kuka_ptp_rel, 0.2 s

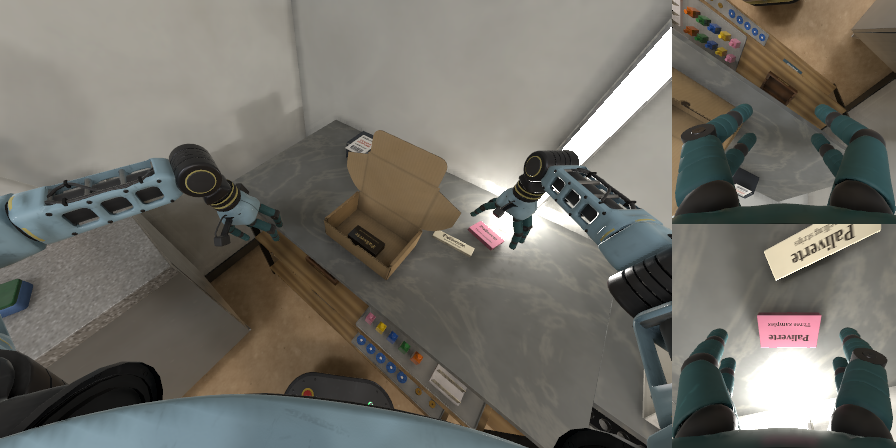R joints 68 41 -71 48 72 -80 -32, 591 -407 67, 3 -4 -100, 80 60 0, 112, tips 19 -67 131, 19 66 131, -19 66 131, -19 -66 132. L joints 72 71 -81 120 82 -71 -42, 441 230 147, 17 -21 -96, 3 98 -20, 64, tips 19 40 131, 19 -41 131, -19 -40 131, -19 40 131. Torso joints 686. Base. Head 7 53. Camera 128 9 618, 60 7 -80, 12 -99 0

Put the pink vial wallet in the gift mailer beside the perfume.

R: PTP_REL {A1 -1.27, A2 -1.65, A3 -0.26, A4 -2.29, A5 -0.73, A6 2.47, A7 -0.37}
R: GRIP(104.5)
R: SET_thumb({thumb_x 0.0, thumb_y 6.4, thumb_z 2.1})
R: SET_index({index_x 0.0, index_y -9.2, index_z 2.0})
R: SET_middle({middle_x 0.0, middle_y -7.1, middle_z 1.7})
R: SET_ring({ring_x 0.0, ring_y 7.3, ring_z 2.2})
L: PTP_REL {A1 0.00, A2 -0.03, A3 0.00, A4 -0.05, A5 0.01, A6 0.00, A7 -0.03}
L: GRIP(64.3)
